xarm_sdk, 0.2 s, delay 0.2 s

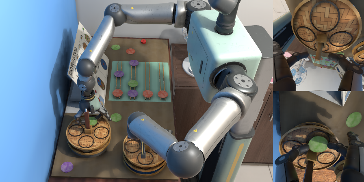R 566 -71 95, -2 6 -100, -97 -24 0, 46, tips 0 -33 131, 23 83 143, 0 30 132, -23 82 143. L 340 104 150, -27 -44 -85, 95 -27 -16, 50, tips 0 35 131, 23 -102 129, 0 -33 132, -23 -102 129. Camera 559 983 1332, -13 -69 -71, -99 16 2
right.set_servo_cartesian([565.5, -70.8, 94.8, 179.8, 3.9, -76.3])
right.set_gripper_position(309)
right.move_thumb(0.0, -33.3, 130.7)
right.move_index(23.0, 83.0, 142.9)
right.move_middle(0.0, 30.2, 132.2)
right.move_ring(-23.0, 82.3, 143.1)
left.set_servo_cartesian([340.2, 104.1, 149.6, -169.4, 29.6, 79.5])
left.set_gripper_position(338)
left.move_thumb(0.0, 34.9, 130.6)
left.move_index(23.0, -102.4, 129.4)
left.move_middle(0.0, -32.9, 131.6)
left.move_ring(-23.0, -102.5, 129.4)

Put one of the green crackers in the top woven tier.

right.set_servo_cartesian([567.4, -73.7, 93.9, 179.8, 3.9, -76.3])
right.set_gripper_position(207)
right.move_thumb(0.0, -31.2, 130.6)
right.move_index(23.0, 82.9, 143.0)
right.move_middle(0.0, 27.3, 131.8)
right.move_ring(-23.0, 82.2, 143.1)
left.set_servo_cartesian([340.7, 102.0, 149.1, -169.4, 29.5, 79.5])
left.set_gripper_position(340)
left.move_thumb(0.0, 35.3, 130.1)
left.move_index(23.0, -101.9, 130.1)
left.move_middle(0.0, -33.2, 131.6)
left.move_ring(-23.0, -102.4, 129.4)
